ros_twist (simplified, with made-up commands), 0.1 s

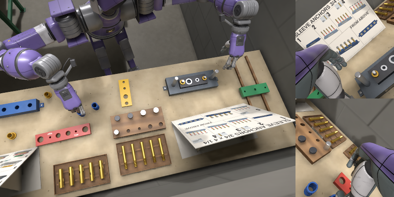R 443 -274 155, 0 1 -100, 100 7 0, 38, tips 15 11 113, 15 83 114, 6 43 74, -10 40 66. L 506 431 183, 0 0 -100, -94 34 0, 75, tips 14 -2 125, 23 -92 126, 7 -92 126, -10 -40 66. Base. Camera 748 -120 920, -27 16 -95, 41 91 4

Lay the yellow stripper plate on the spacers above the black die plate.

right_twist: {linear: {x: -0.002, y: -0.141, z: -0.006}, angular: {x: -0.04, y: 0.00, z: -0.15}}
right_gripper: {position: 0.039}
right_thumb: {thumb_x: 0.000, thumb_y: -0.007, thumb_z: 0.011}
right_index: {index_x: 0.000, index_y: 0.010, index_z: 0.011}
right_middle: {middle_x: 0.000, middle_y: 0.000, middle_z: 0.000}
right_ring: {ring_x: 0.000, ring_y: 0.000, ring_z: 0.000}
left_twist: {linear: {x: 0.000, y: 0.000, z: 0.000}, angular: {x: 0.00, y: 0.00, z: 0.00}}
left_gripper: {position: 0.076}
left_thumb: {thumb_x: 0.000, thumb_y: 0.000, thumb_z: 0.000}
left_index: {index_x: 0.000, index_y: 0.000, index_z: 0.000}
left_middle: {middle_x: 0.000, middle_y: 0.000, middle_z: 0.000}
left_ring: {ring_x: 0.000, ring_y: 0.000, ring_z: 0.000}
cmd_vel: {linear: {x: 0.000, y: 0.000}, angular: {z: 0.00}}
